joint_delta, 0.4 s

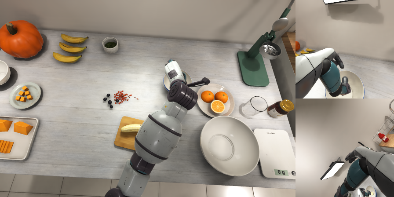R joints 103 40 -39 138 -146 84 -37, 628 -24 631, 53 85 -6, 85 -53 -3, 119, tips 21 -14 152, 30 130 154, 6 130 155. L joints 69 26 -30 91 11 -67 75, 951 193 116, 43 -34 -83, -79 -58 -18, 19, tips 24 -31 133, 25 -86 135, 8 -54 93. Torso joints 428. Camera 482 352 818, 42 -2 -91, 5 -100 4

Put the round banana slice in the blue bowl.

R501499499500500501500500t500500500 L441540574633582497545499t500499500i500500499m500500501
